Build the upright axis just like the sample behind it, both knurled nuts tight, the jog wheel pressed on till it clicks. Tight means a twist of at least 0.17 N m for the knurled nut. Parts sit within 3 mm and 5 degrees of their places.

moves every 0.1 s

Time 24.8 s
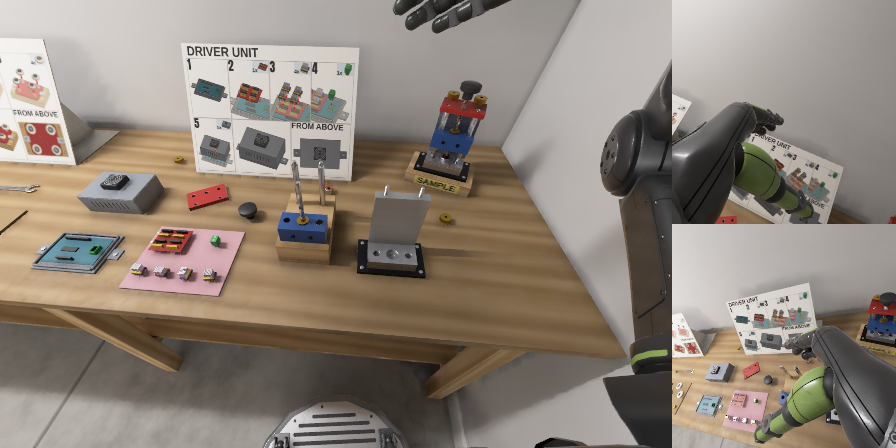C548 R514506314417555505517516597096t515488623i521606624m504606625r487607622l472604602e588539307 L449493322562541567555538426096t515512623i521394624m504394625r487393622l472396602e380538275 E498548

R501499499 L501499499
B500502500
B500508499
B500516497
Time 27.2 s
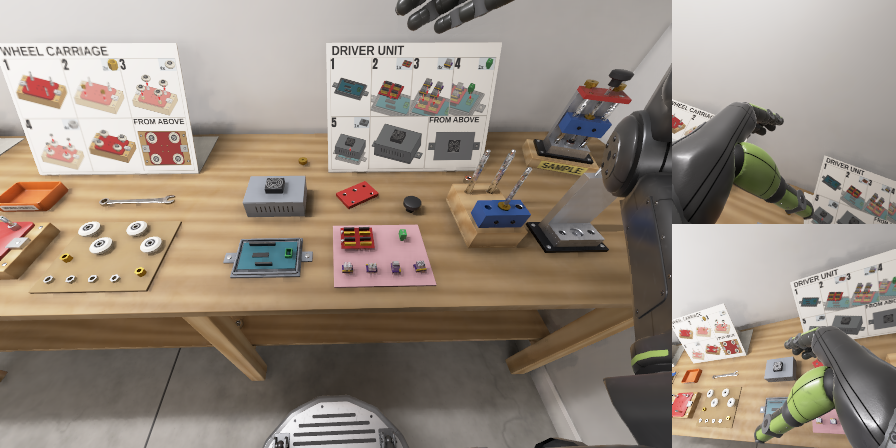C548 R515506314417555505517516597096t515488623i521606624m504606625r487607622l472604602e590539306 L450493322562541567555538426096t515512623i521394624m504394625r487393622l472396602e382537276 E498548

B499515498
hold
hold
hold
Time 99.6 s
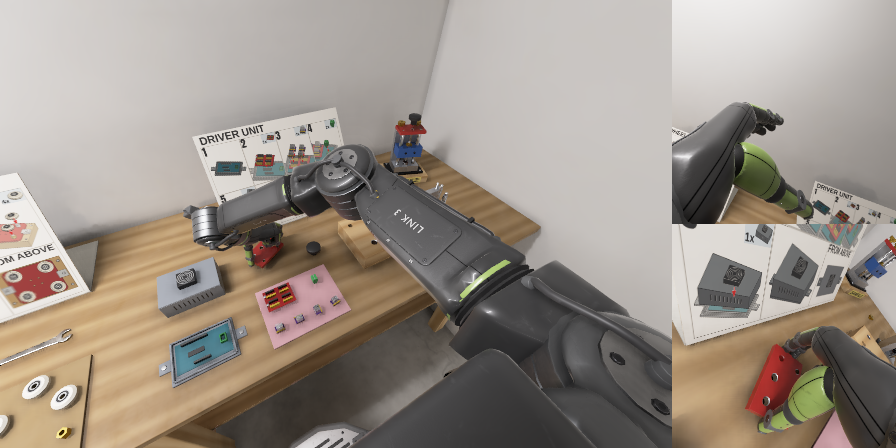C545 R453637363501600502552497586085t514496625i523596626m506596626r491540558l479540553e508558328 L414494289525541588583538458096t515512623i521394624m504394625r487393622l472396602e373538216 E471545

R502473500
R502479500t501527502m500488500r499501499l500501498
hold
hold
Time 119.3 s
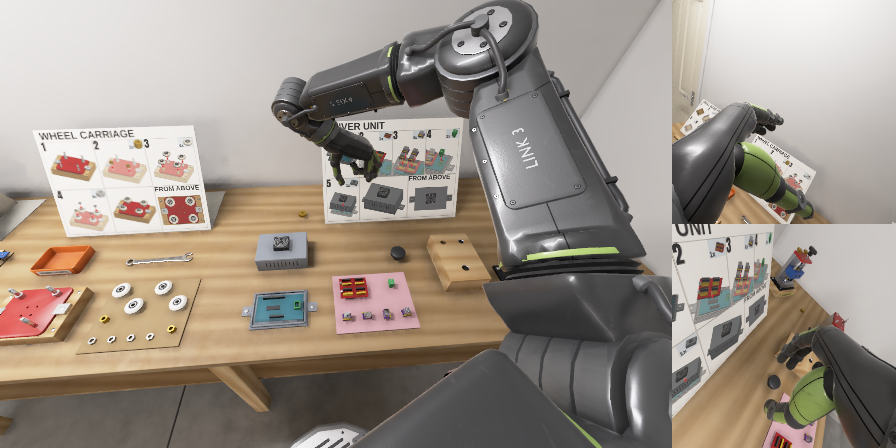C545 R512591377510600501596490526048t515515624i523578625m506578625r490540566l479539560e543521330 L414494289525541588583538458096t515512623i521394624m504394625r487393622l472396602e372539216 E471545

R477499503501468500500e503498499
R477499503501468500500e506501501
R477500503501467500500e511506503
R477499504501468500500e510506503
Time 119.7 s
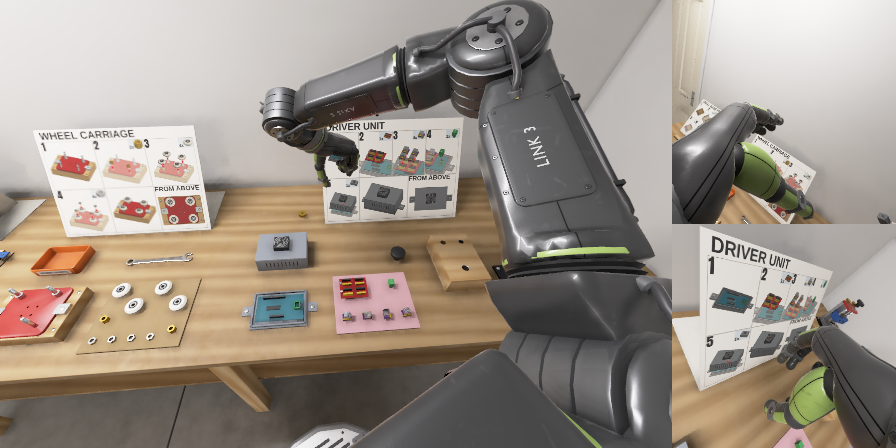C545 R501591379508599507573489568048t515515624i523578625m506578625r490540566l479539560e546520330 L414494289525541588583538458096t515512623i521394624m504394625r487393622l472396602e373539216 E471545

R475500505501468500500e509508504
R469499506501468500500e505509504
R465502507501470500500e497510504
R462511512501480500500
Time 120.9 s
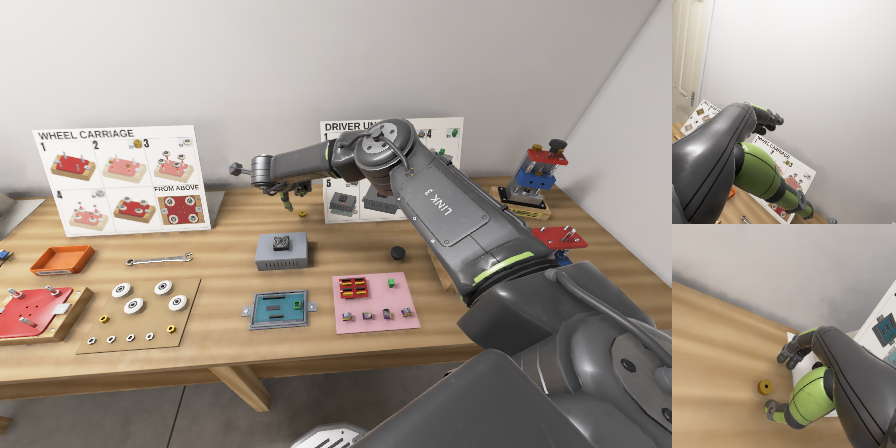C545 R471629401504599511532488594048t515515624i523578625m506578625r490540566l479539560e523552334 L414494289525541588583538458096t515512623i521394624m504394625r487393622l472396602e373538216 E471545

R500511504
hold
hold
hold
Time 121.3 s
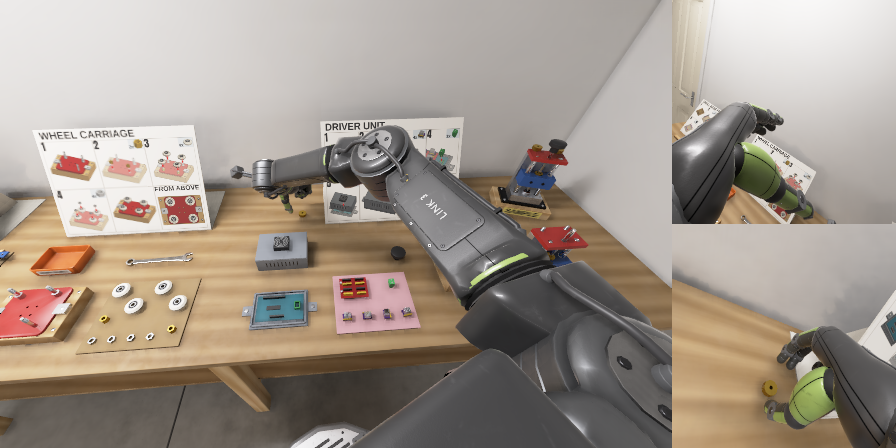C545 R471630401504599512532488594048t515515624i523578625m506578625r490540566l479539560e521554334 L414494289525541588583538458096t515512623i521394624m504394625r487393622l472396602e373538216 E471545

hold
R501500500
R502501501
hold
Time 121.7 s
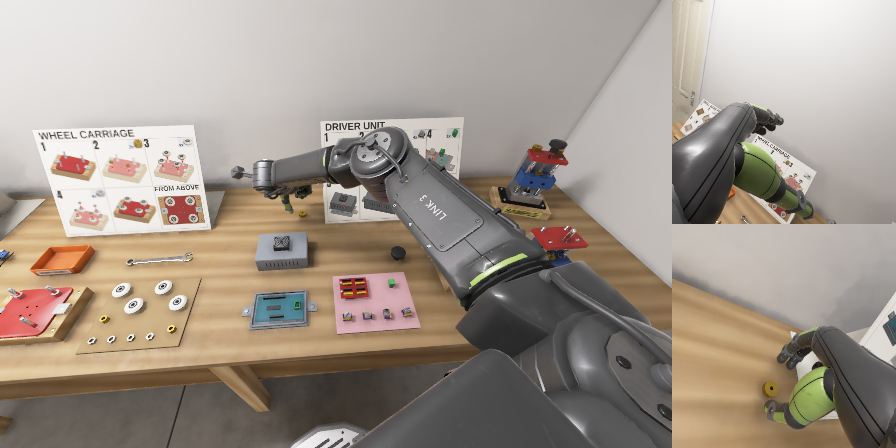C545 R471630402504599512532488594048t515515624i523578625m506578625r490540566l479539560e521555334 L414494289525541588583538458096t515512623i521394624m504394625r487393622l472396602e373539216 E471545

hold
hold
R509512501e505516502
R514526502t500505500i500495500m500495500e507525502
R513529503
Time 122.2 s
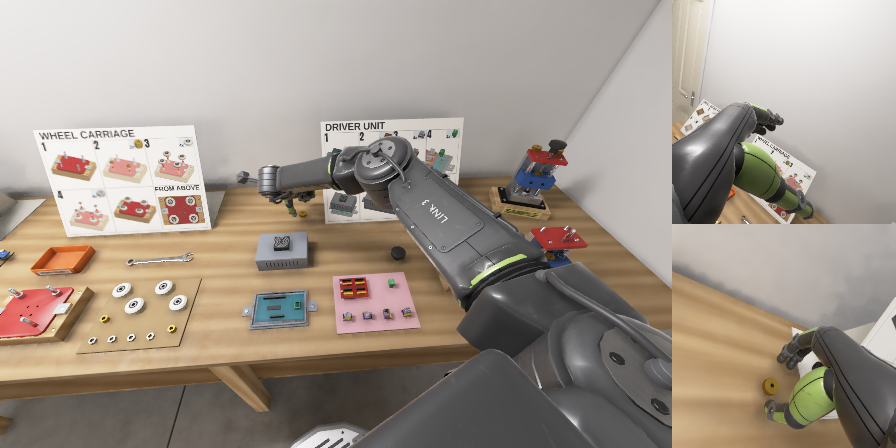C545 R474636402504599512533488594046t515516624i523577625m506577625r490540566l479539560e523560334 L414494289525541588583538458096t515512623i521394624m504394625r487393622l472396602e373539216 E471545

R506521502500500500500t500505500i500495500
R502515500t500505500
R501510499t501514498i500493499m500494499r500500498l500500498
R502506499t500503500i500498500m500498500r500500499l500500499
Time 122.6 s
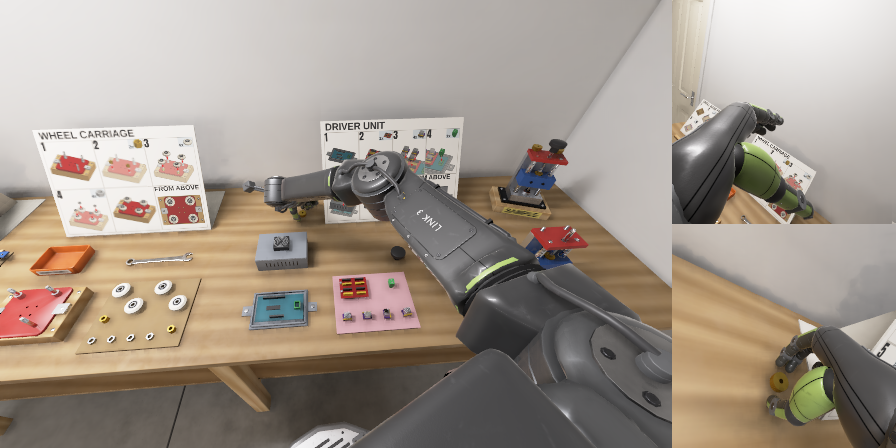C545 R475642403504599512532488594034t515522624i523571625m506572625r490540566l479539559e522565333 L414494289525541588583538458096t515512623i521394624m504394625r487393622l472396602e373538216 E471545

Rt500499500i500501500m500501500r500500501l500500501
Rt500493501r500500501l500500501
Rt500493501
Ri500501500
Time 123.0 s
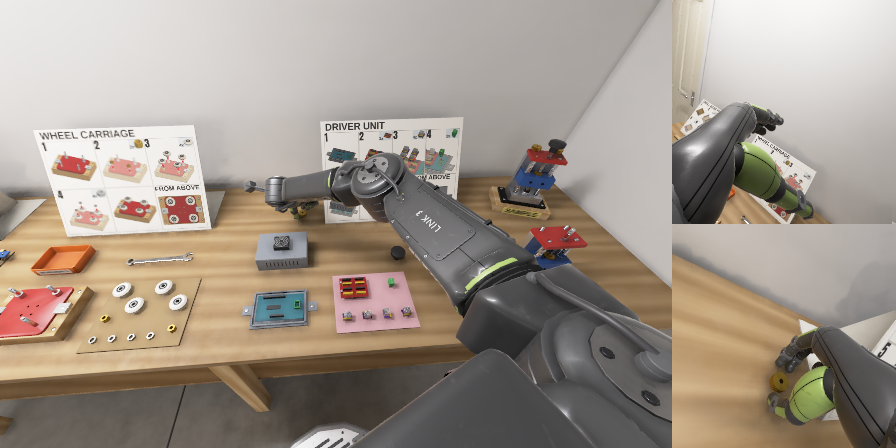C545 R475642404504599512533488594033t515524623i524572625m506573625r490540566l478539560e522565334 L414494289525541588583538458096t515512623i521394624m504394625r487393622l472396602e373539217 E471545

R501501498t500494502
R500499498t500501501i500495500m500495500
R500498498t499509501i500489500m500489500
Rt500511500i500488500m500489500
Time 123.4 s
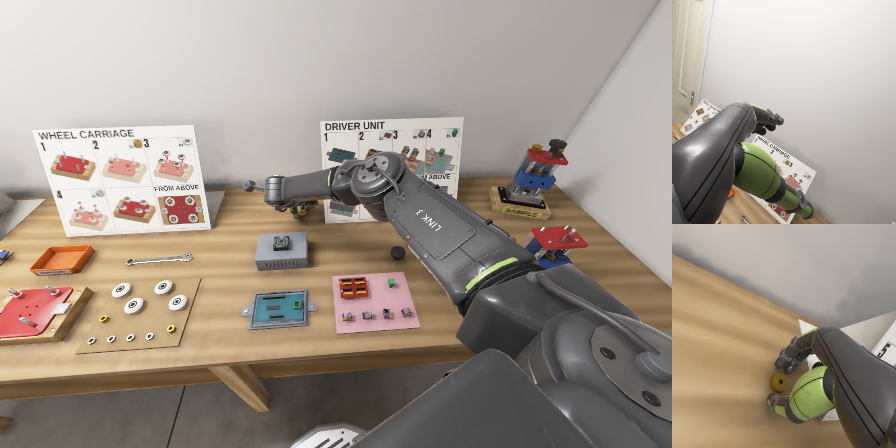C545 R475642403504599511532488594027t515525624i524567625m506568625r490540566l478539560e522564333 L414494289525541588583538458096t515512623i521394624m504394625r487393622l472396602e373539216 E471545

Rt500506500i500495500m500495500
Rt501505498i500499499m500498499
Rt501512496i499497498m500495497r500500497l501500497
Rt502518494i499493497m500492496
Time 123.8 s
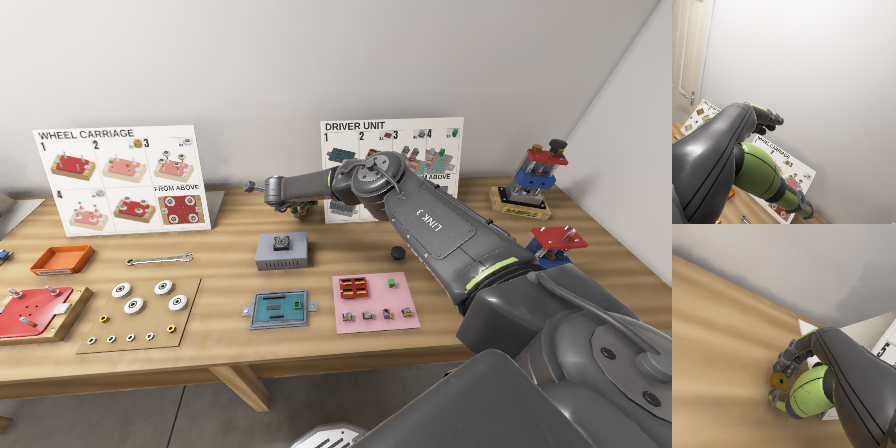C545 R475642403504599512533488594018t515530624i524563625m506564625r490540565l478539559e522564333 L414494289525541588583538458096t515512623i521394624m504394625r487393622l472396602e373538216 E471545

Rt501516495r500500497
R501498499t500511497i499494499m500494498r500500497l501501497
R501495499i499495499
R501491499r500500497
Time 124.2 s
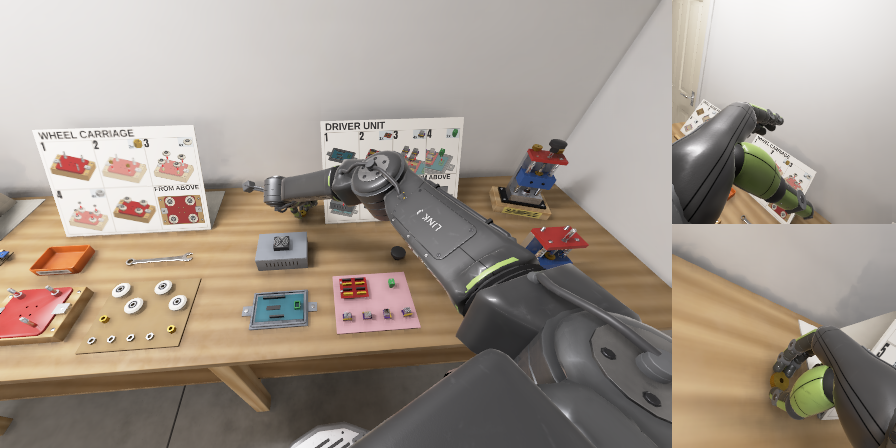C545 R475642403504599512532488594018t515531624i524562625m506564625r490540561l479540555e522564333 L414494289525541588583538458096t515512623i521394624m504394625r487393622l472396602e373538216 E471545

R501489499t501511497r500500497l500500498
R501488499
R502482500r500501498l500500498
R502476500
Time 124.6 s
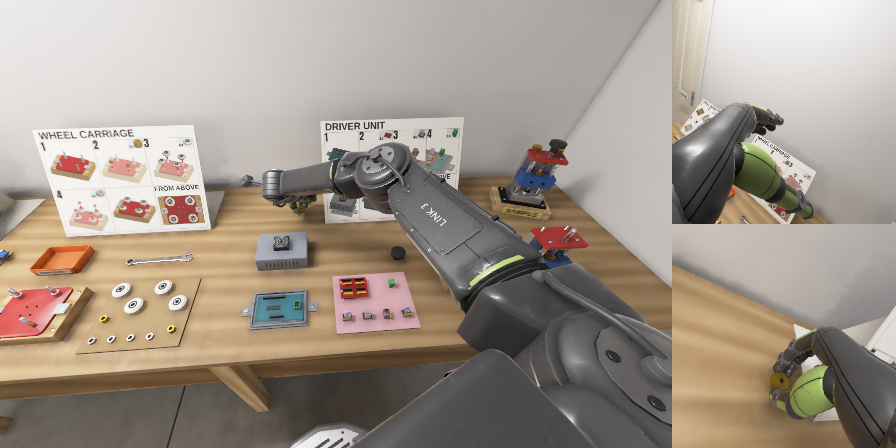C545 R475636403504599512532488594018t515531624i524562625m506564625r491540558l479540553e524560334 L414494289525541588583538458096t515512623i521394624m504394625r487393622l472396602e373538216 E471545

R502473500
R501476499r499501499l500501499
R501484499
hold
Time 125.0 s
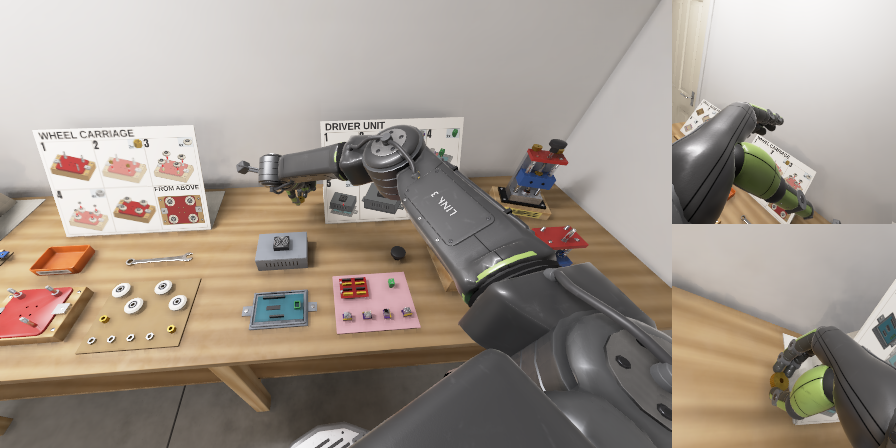C545 R475627403504599512533488594018t515531624i524562625m506564625r490541557l479541552e526555335 L414494289525541588583538458096t515512623i521394624m504394625r487393622l472396602e373538216 E471545

Rm499493498r500501499l500501499
hold
R502496498
R504484494499500500500
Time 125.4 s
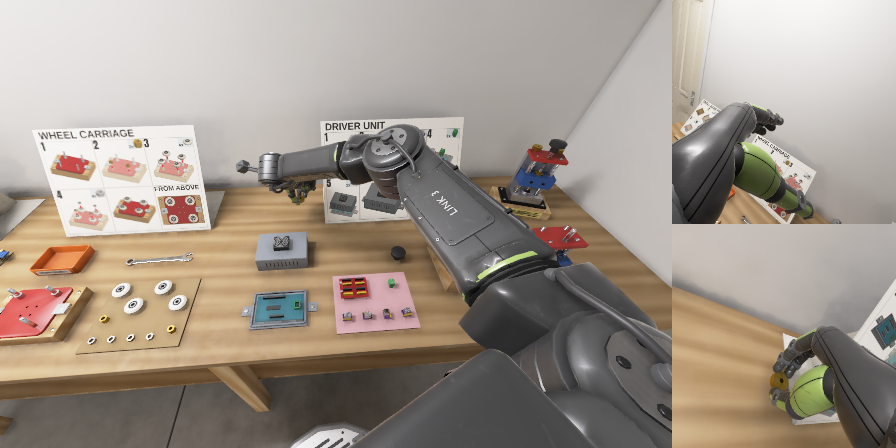C545 R475627403504599511532488594017t515531624i524562625m506564625r490542556l478542551e526554335 L414494289525541588583538458096t515512623i521394624m504394625r487393622l472396602e373538216 E471545

R506471489498500501500
R507465485497500501500t501512496i499494498m500493497r500501499
R509467481497500501500
R511473476497500501500t501514496m500492497
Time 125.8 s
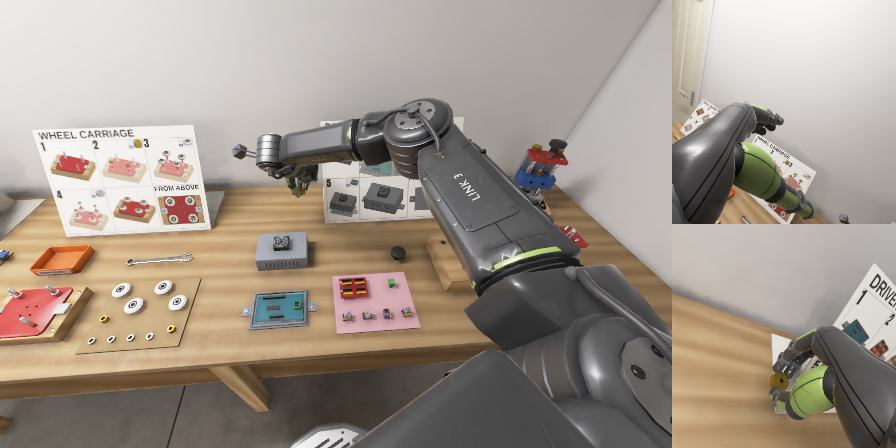C545 R477614397503600508533491594017t515531624i524562625m506563625r490543556l478542551e534544336 L414494289526541588583538458096t515512623i521394624m504394625r487393622l472396602e373538216 E471545

R513480472497500501500t501516495i499493498m500492497
R514488468497500501500t501517495
R515495466497501501500
R517501466497501501500m500491496
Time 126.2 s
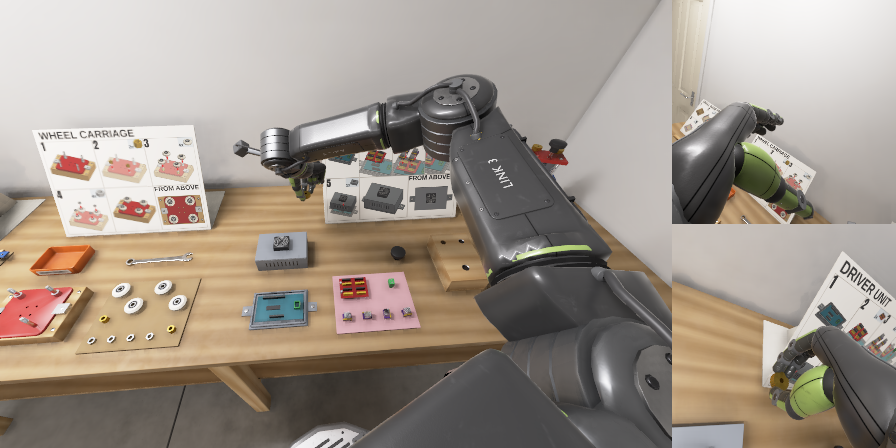C545 R482608384501600505533495594017t515531624i524562625m506563625r490543555l478542551e544538336 L414494289526541588583538458096t515512623i521394624m504394625r487393622l472396602e373538216 E471545

R518506467497500500500
R519515474496500500500
R517521484497500501500
R511516492t500513496i499494498m500493497
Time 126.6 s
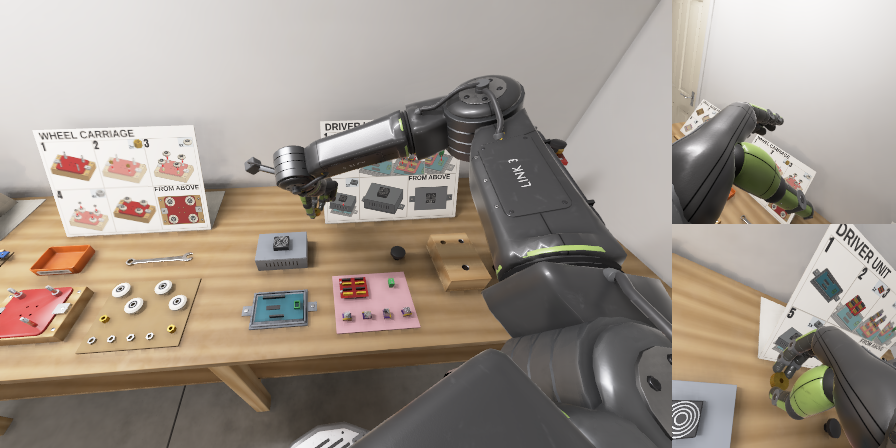C545 R489614373500600501533499594017t515531624i524562625m506563625r490543555l478542551e552539336 L414494289525541588583538458096t515512623i521394624m504394625r487393622l472396602e372539216 E471545

R505506497499500500500t500511497i499495499m500494498
hold
hold
R500498499
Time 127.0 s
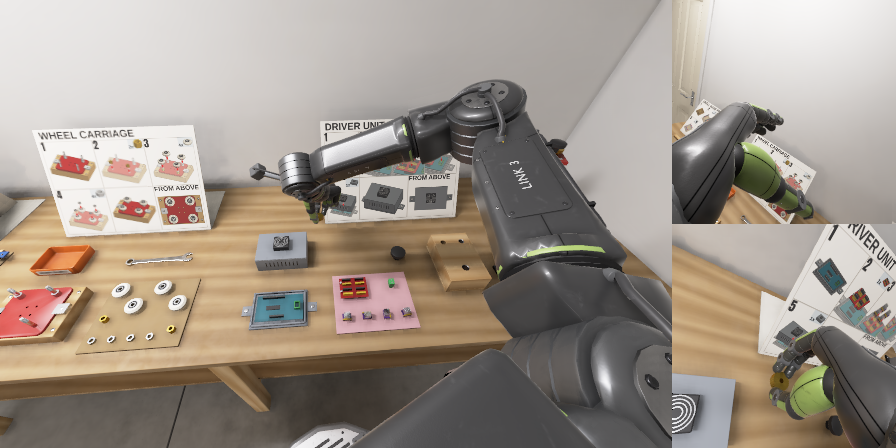C545 R490616372500600500533500594017t515531624i524562625m506563625r490543555l478542551e553540336 L414494289525541588583538458096t515512623i521394624m504394625r487393622l472396602e372538216 E471545

hold
hold
R500498499
hold
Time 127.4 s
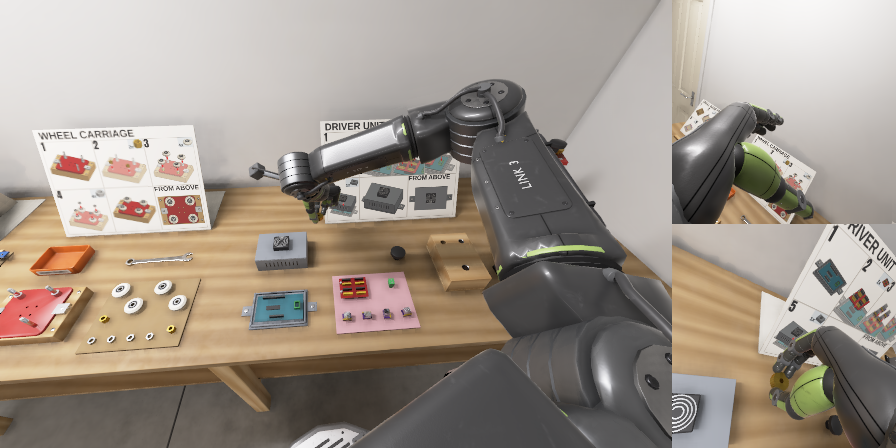C545 R490616372500600500533500594017t515531624i524562625m506563625r490543555l478542551e553540336 L414494289525541588583538458096t515512623i521394624m504394625r487393622l472396602e372538216 E471545

hold
hold
B499497498
B498490491
B495479481
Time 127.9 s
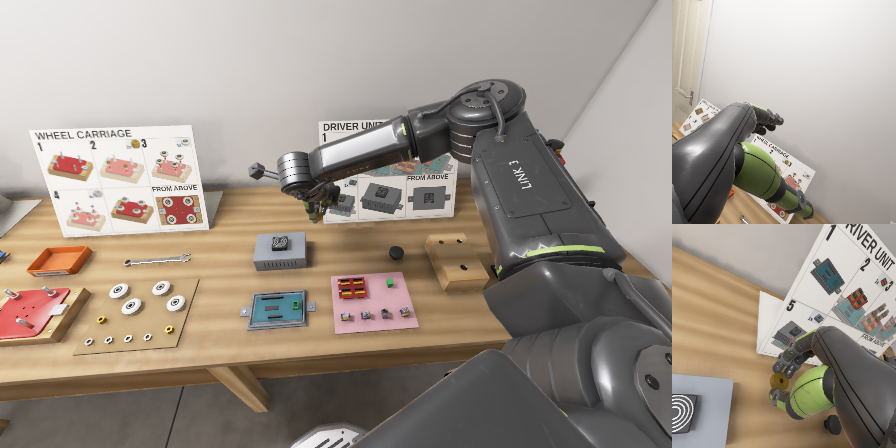C545 R490615372501600500533500594017t515531624i524562625m506563625r490543555l478542551e554540337 L414494289526541588583537458096t515512623i521394624m504394625r487393622l472396602e374538216 E471545

B493468471
B490458463
B488451456
B486445451
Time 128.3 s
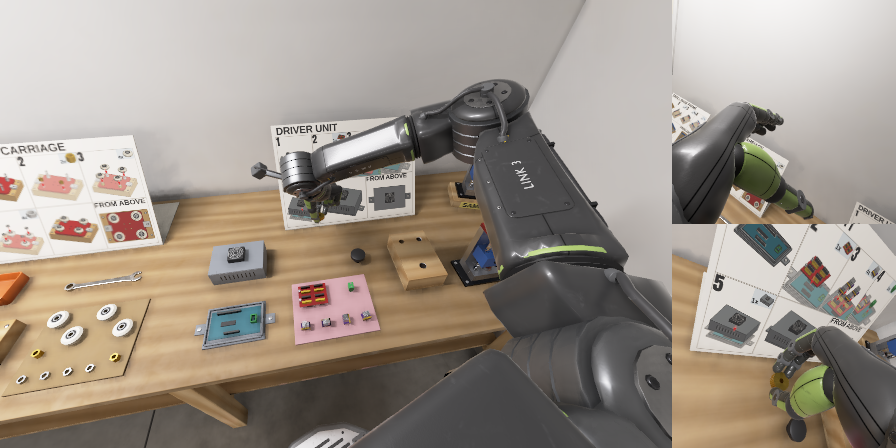C545 R491616372500600500533500594017t515531624i524562625m506563625r490543555l478542551e555540336 L415494289526541588583538458096t515512623i521394624m504394625r487393622l472396602e374538217 E471545

B485442447
B484440446
B484441446
B485443448
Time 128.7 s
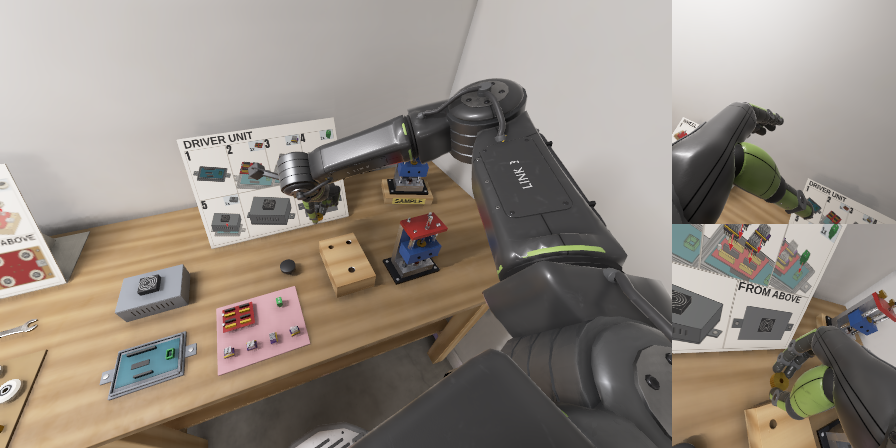C545 R490615371500600500533500594017t515531624i524562625m506563625r490543555l478542551e553540336 L414494289525541588583538458096t515512623i521394624m504394625r487393622l472396602e373538215 E471545

B487448453
B488454459
B491463467
B494473476
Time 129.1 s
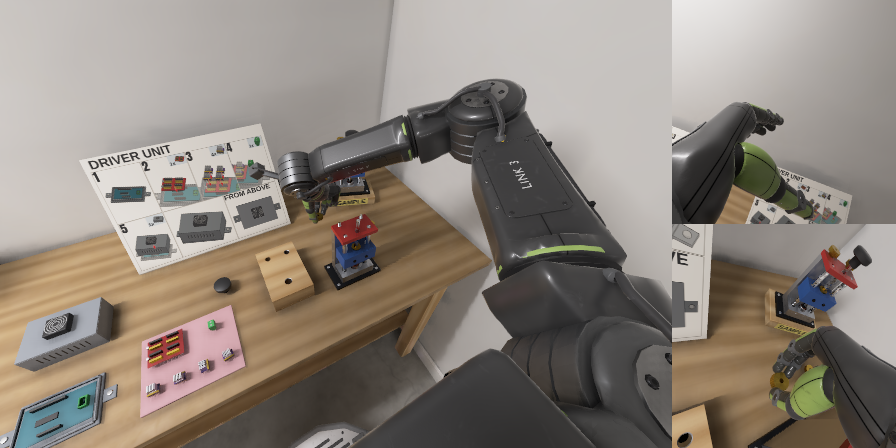C545 R489616371500600500533500594017t515531624i524562625m506563625r490543555l478542551e551540336 L414494289525541588583538458096t515512623i521394624m504394625r487393622l472396602e371539215 E471545

B496484485
hold
hold
hold
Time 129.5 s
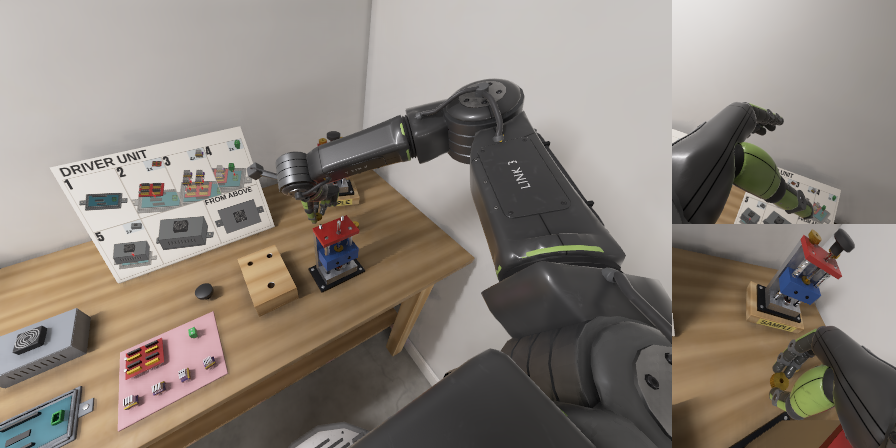C545 R489616372500600500533500594017t515531624i524562625m506563625r490543555l478542551e551540336 L413494289525541588583538459096t515512623i521394624m504394625r487393622l472396602e372539215 E471545

hold
hold
hold
hold
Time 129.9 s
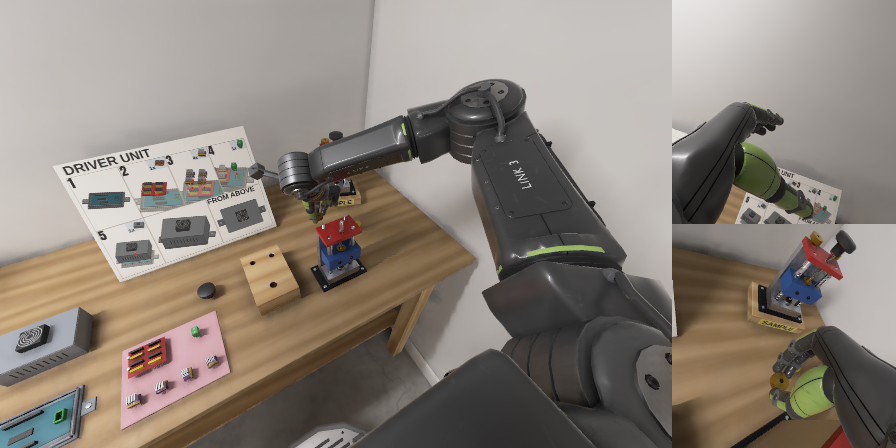C545 R490616372500600500533500594017t515531624i524562625m506563625r490543555l478542551e553540336 L414494289525541588583538458096t515512623i521394624m504394625r487393622l472396602e372538216 E471545

hold
hold
R507481493502506499500
R514463487504512498500
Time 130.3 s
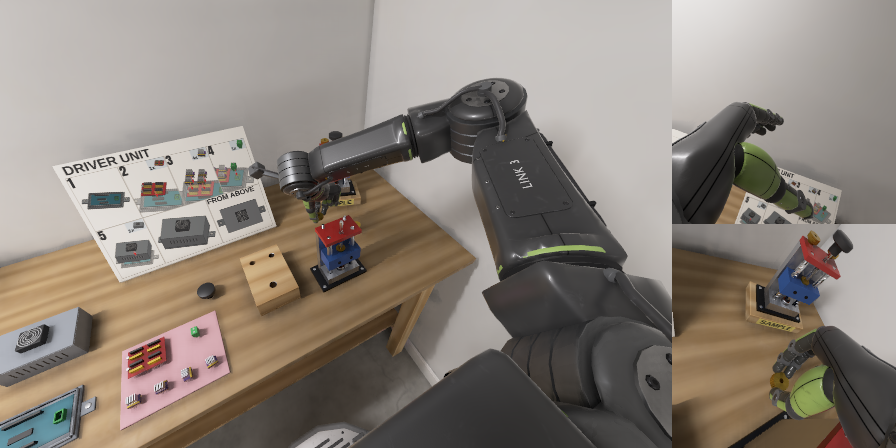C545 R491613371501600501536499593017t515531624i524562625m506563625r490543555l478542551e553539336 L414494289525541588583538458096t515512623i521394624m504394625r487393622l472396602e373538216 E471545

R518455483505514498500i498494498m500493497
R520458481504514498500t501513496i498493497m500492496
R524467478504515498500t501515495i498492497m500491496
R527478476504515497500t501517495
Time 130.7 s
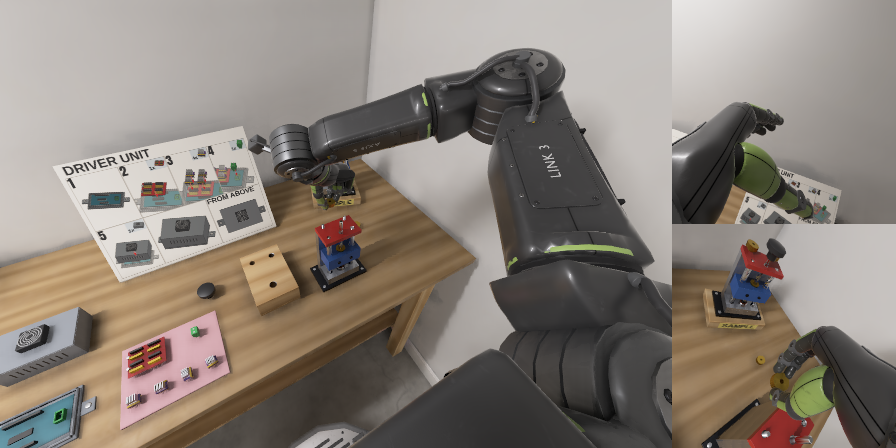C545 R499597364504600507554492584017t515530624i523561625m506563624r490543555l478542551e557530334 L414494289525541588583538458096t515512623i521394624m504394625r487393622l472396602e372538216 E471545

R523494480503511498500i499493498m500492497
R515507486502507498500
R508509493t501514496i500494498m500493498
R503505497t501511497i500495499m500494498
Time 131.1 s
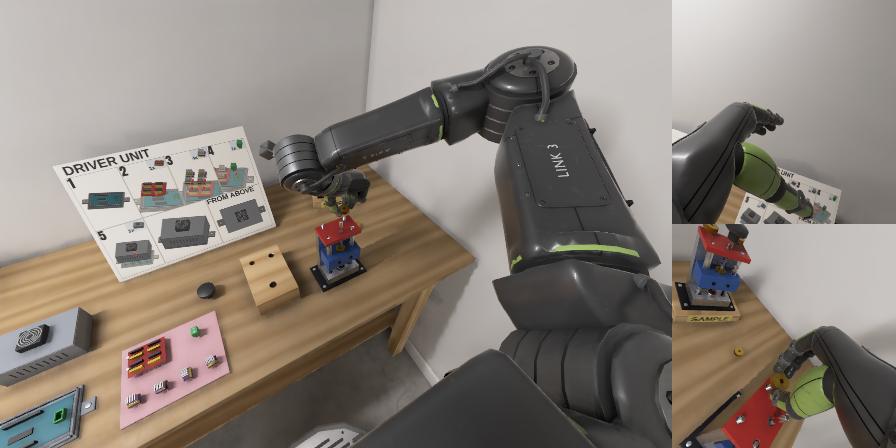C545 R506597358508599510563487576017t514530624i523562625m506563625r490543555l478542551e559530333 L414494289525541588583538458096t515512623i521394624m504394625r487393622l472396602e372539216 E471545

R502501499499500500500
hold
hold
hold
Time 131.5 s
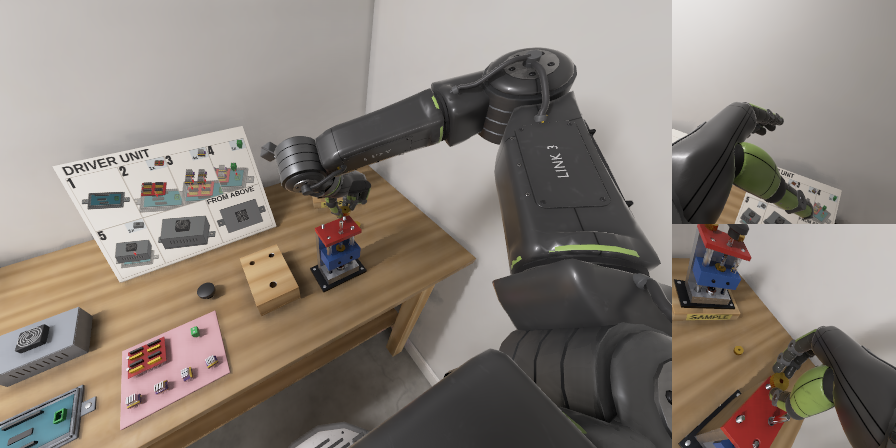C545 R506598357508599509563488576017t515530624i524562625m506563625r490543555l478542551e559531333 L414494289525541588583538458096t515512623i521394624m504394625r487393622l472396602e372539216 E471545

hold
R500499499
R500501499
R501504500
R501506501
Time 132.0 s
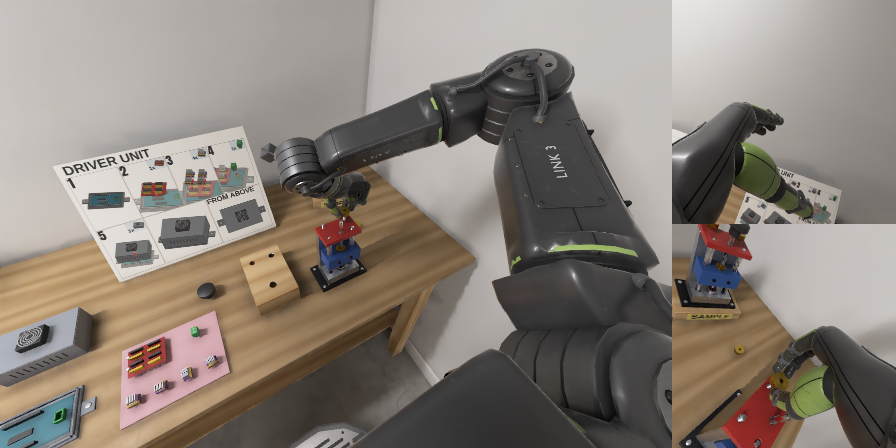C545 R506599357508599509563488576017t515530624i524562625m506563625r490543555l478542551e559531334 L414494289525541588583538458096t515512623i521394624m504394625r487393622l472396602e372539216 E471545

R501506500
R501505499
R501505499
R501504499
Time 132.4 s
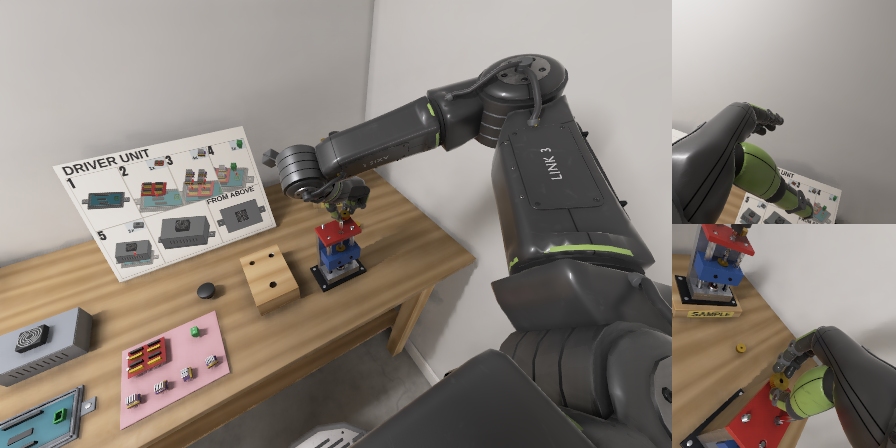C545 R506601358508599509563488576017t515530624i524562625m506563625r490543555l478542551e558533334 L414494289525541588583538458096t515512623i521394624m504394625r487393622l472396602e372539216 E471545

hold
Rt501513497i498493498m500493497
Rt501514496i498492497m500492497
Rt502516495m500491496
R501501499500513500500t503524491i498488495m500487494e486497501
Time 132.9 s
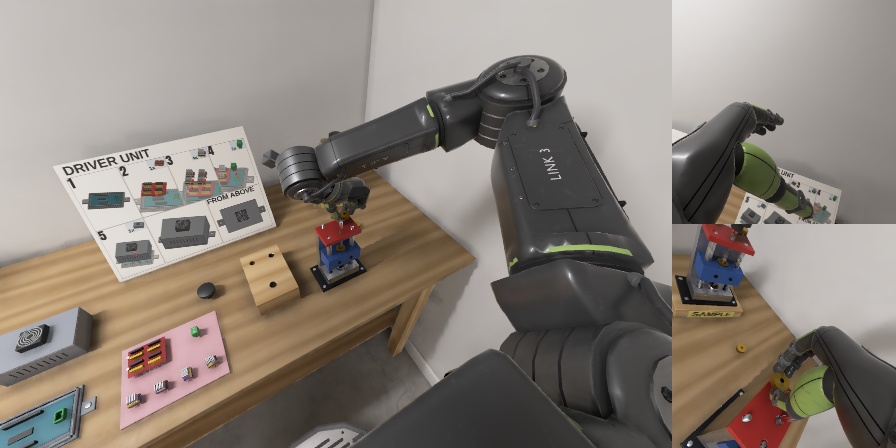C545 R506602358508599509565488575017t514531624i523562625m506563625r490543555l478542551e558533334 L413494289525541588583538458096t515512623i521394624m504394625r487393622l472396602e372539216 E471545

R500501499500537500500t503526490i498487495m499486494e465490500
R500501500500554500500t503527490e454491499
R500500500500560500500t503526490e457496498
R500500499500561500500i498486495m500486494e467506500
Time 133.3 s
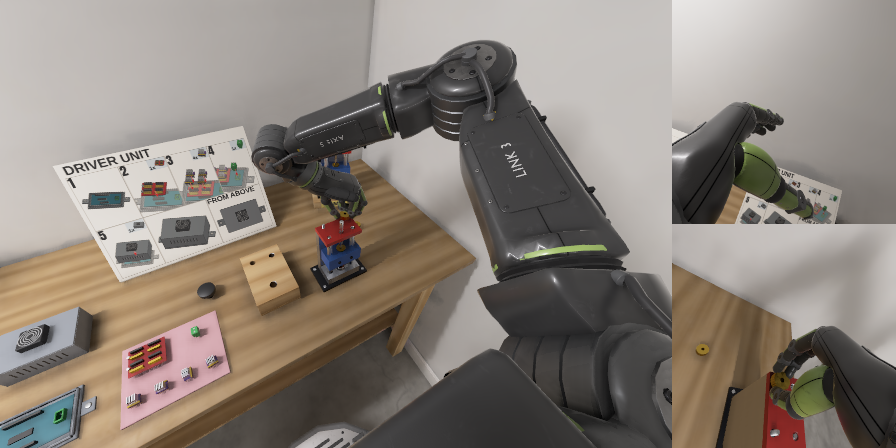C545 R507601358512599501599488509016t514532624i524562625m505563625r490543555l478542551e543529334 L413494289525541588583538458096t515512623i521394624m504394625r487393622l472396602e373539216 E471545

R501501499500561500500
R501501499500560501500
R501501499500561501500e496517504
R501500498500547500500
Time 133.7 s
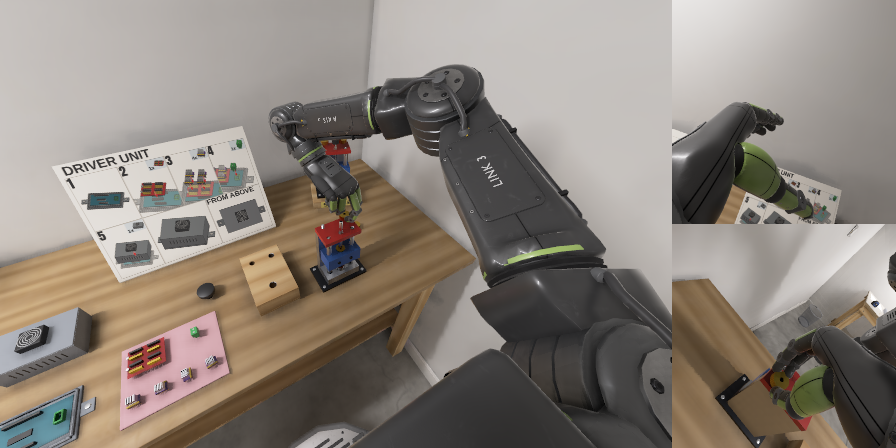C545 R506602358509599492570488430016t515532624i525562625m506563625r490543555l478542551e538536335 L414494289525541588583538458096t515512623i521394624m504394625r487393622l472396602e372538216 E471545

R500500498500524500500
hold
hold
R500501497500522501500
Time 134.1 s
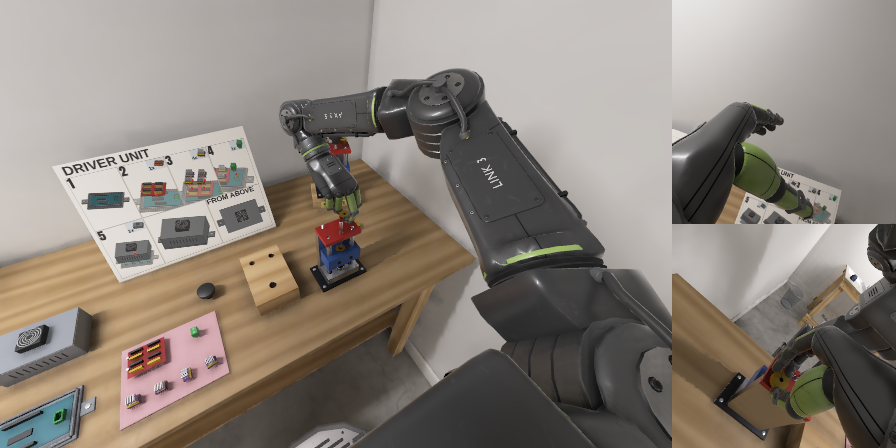C545 R506602358508599491559488420016t515532624i525562625m506563625r490543555l478542551e539537336 L414494289525541588583538458096t515512623i521394624m504394625r487393622l472396602e372538216 E471545

R502501497500544501500
R502501498499554501500e531505502
R502501498499554501500
R502501497500555501500
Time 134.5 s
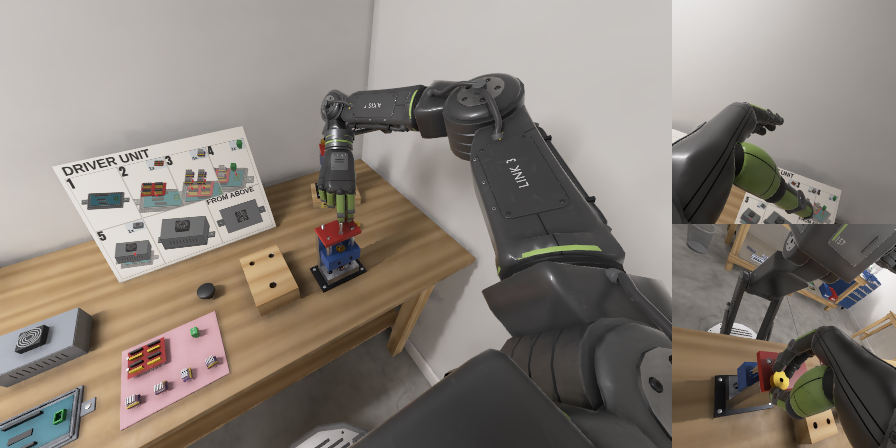C545 R507602358499599489486489402016t515531624i525561625m506562625r490543555l478542551e552538336 L414494289525541588583538458096t515512623i521394624m504394625r487393622l472396602e372539216 E471545

R501501497500555501500e559504492
R501501498499555501500
R501501498499555501500e563507480
R501501498500556501500
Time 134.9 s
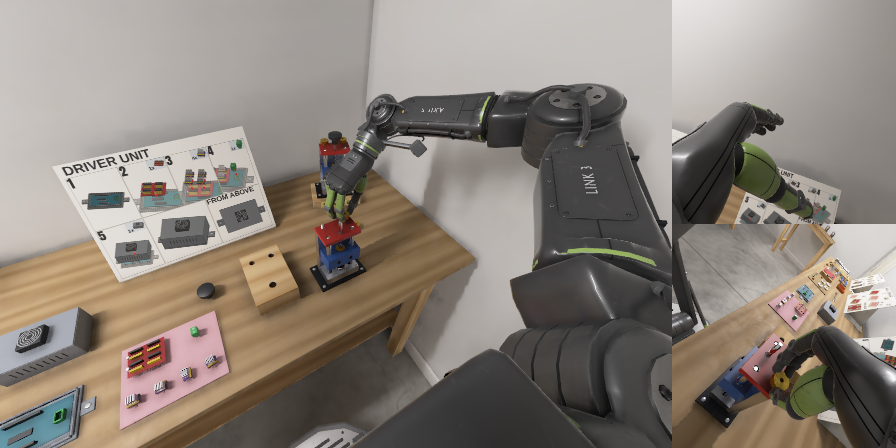C545 R507601358491599493420489442016t514531624i524561625m506563625r490543555l478542551e577539330 L414494289525541588583538458096t515512623i521394624m504394625r487393622l472396602e372539216 E471545

R501502498500554501500e555509472
R501502498500549501500t505526490
R501502499501542500500
R500501499501535500500
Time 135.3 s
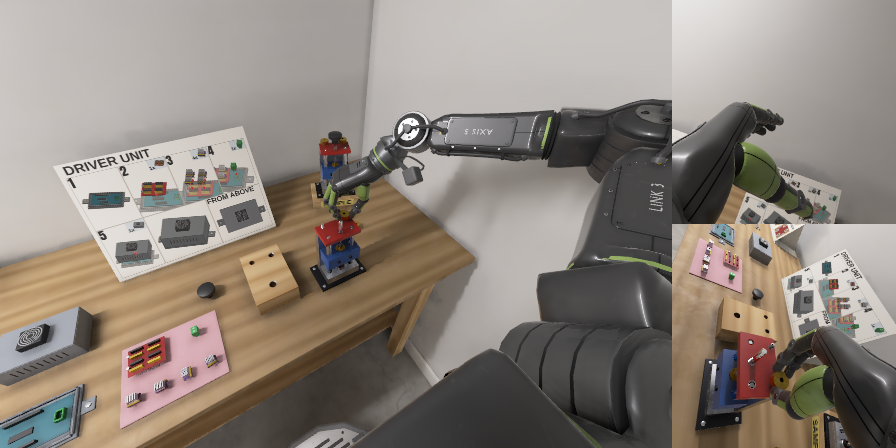C545 R507601358489599501401489504016t515531624i525561625m506562624r490543555l478542551e595540320 L413494289525541588583538458096t515512623i521394624m504394625r487393622l472396602e372539217 E471545

R500501499500521501500
hold
hold
hold
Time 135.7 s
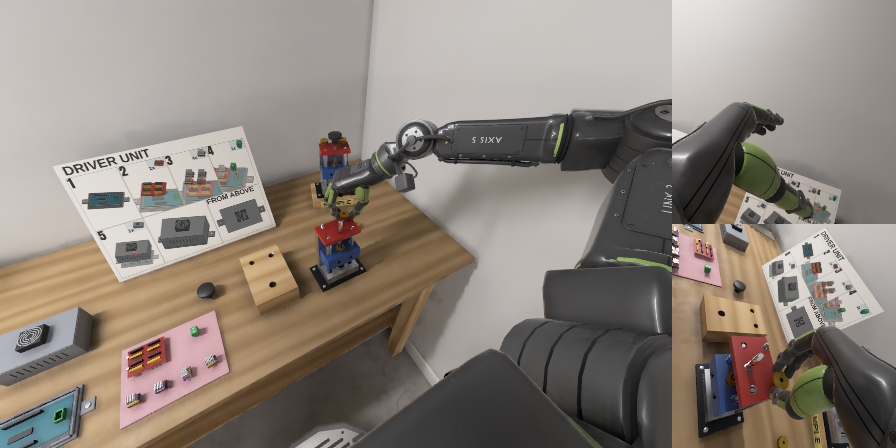C545 R506601358488599502402488516016t515531624i525561625m506562624r490543555l478542551e598539317 L413494289525541588583538458096t515512623i521394624m504394625r487393622l472396602e372539216 E471545

Rt502519494i497490497m500491496
R500500500500498500500t501506499i499497499m500497499e501507501
R500498500500484500500t500499500i500501500m500501500e494513508
R500496500500468500500t500497500i501503500m500503500
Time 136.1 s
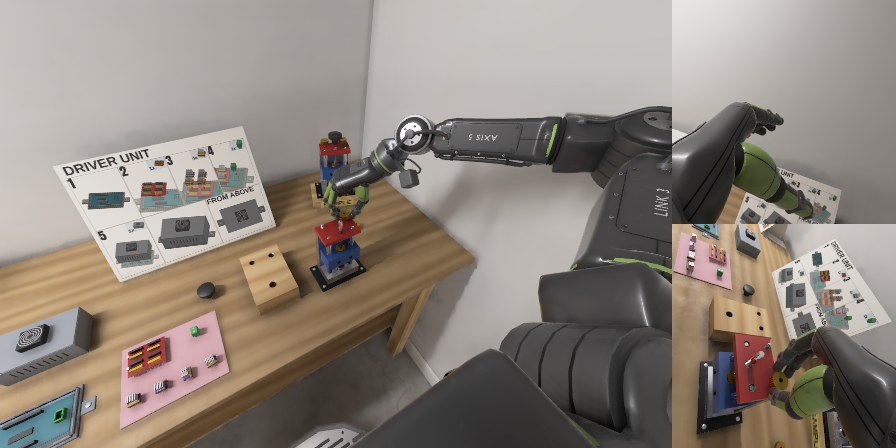C545 R506601358489599500401489501019t516529624i524563625m506564625r490543555l478542551e597542318 L413494289525541588583538458096t515512623i521394624m504394625r487393622l472396602e372539217 E471545

R500493500500457501500t499495500i500505500m500505500r500500501
R499491499499450501500t499495500i500505500m500506500r500499502l500499501
R499492499499444500500i499504500m500503500r500498506l501498505
R498494499500442500500t500499500r500499504l500498504
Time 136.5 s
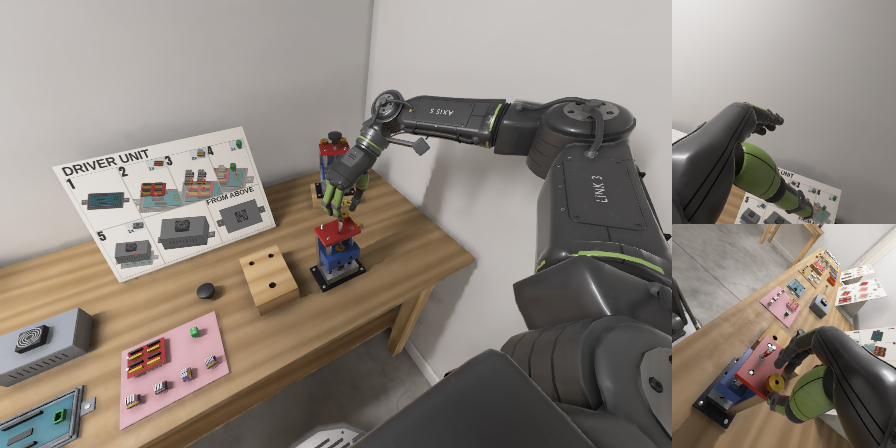C545 R507599358491599492427488432030t515524624i524569625m506569625r490541560l479540554e582543329 L413494289525541588583538458096t515512623i521394624m504394625r487393622l472396602e372539216 E471545

R498497499500442500500r500499506l501499506
R499499498500442499500r500499505
R499499498500443499500l501500504e437499511
R499499499500449499500l500500502
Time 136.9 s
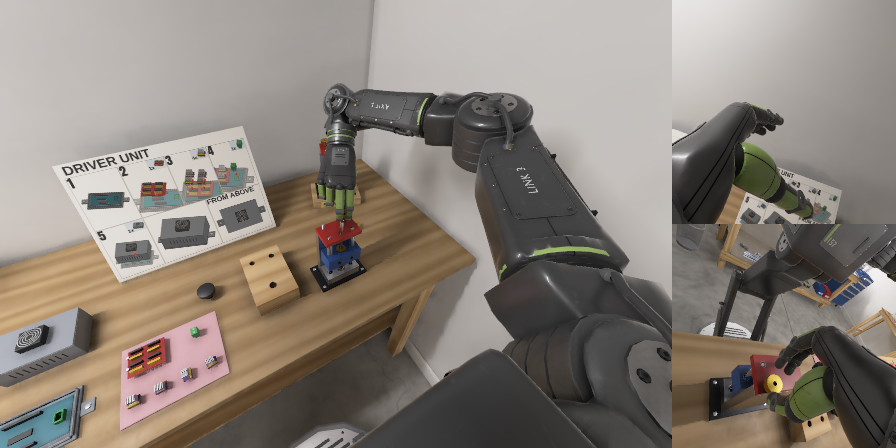C545 R506598358499599488501488401029t515524624i524569625m506568625r490540565l479539559e556544336 L414494289525541588583538458096t515512623i521394624m504394625r487393622l472396602e372538216 E471545

R500498499501453499500m500500501r500500501e453481499
R500499498501451499500m500501501e455469493
R501497499502446499500e462470492
R501498499501443498500
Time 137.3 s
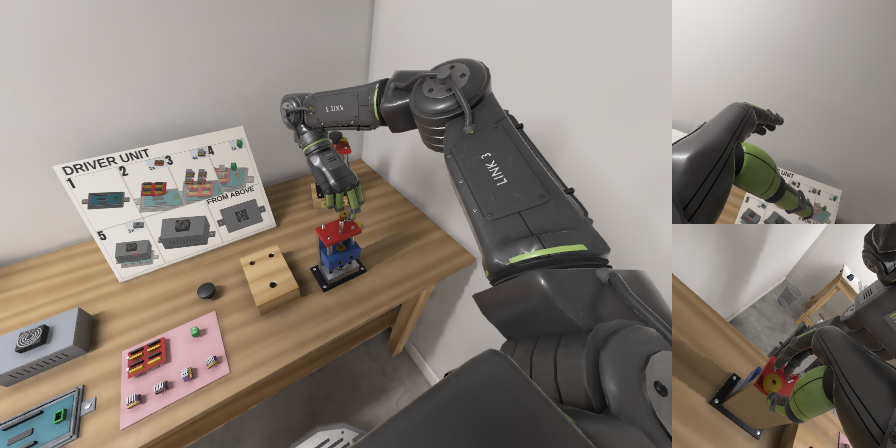C545 R507599358507599491569488428030t515524624i524569625m506569625r490540566l479539559e540534335 L414494289525541588583538458096t515512623i521394624m504394625r487393622l472396602e373538216 E471545

R500498499501442499500
R500500499501442499500e498480493
R501501500501442500500
R502503499500443500500
